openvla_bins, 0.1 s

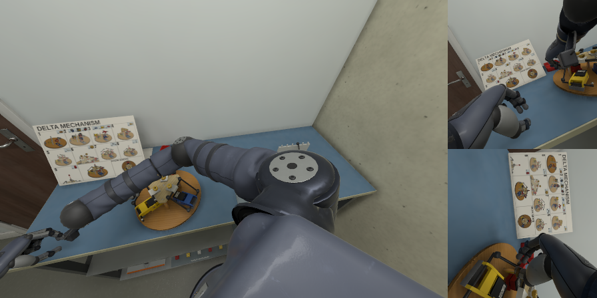R -364 177 608, 44 28 85, -67 -53 52, 13, tips 15 33 124, 24 61 125, 6 61 125, -10 40 65, -22 39 57. L -544 310 488, 27 34 90, 19 90 -40, 16, tips 15 -31 124, 24 -62 125, 6 -63 126, -10 -40 66, -21 -39 59. Base. Head -55 46. Camera 666, 0 -70 -72

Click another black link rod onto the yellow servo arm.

128 128 128 128 128 128 35 128 128 128 128 128 128 128 128 128 128 128 128 129 128 130 128 128 128 128 128 128 44 128 128 128 128 128 128 128 128 128 128 128 128 128 128 128 128 128 128 128 128
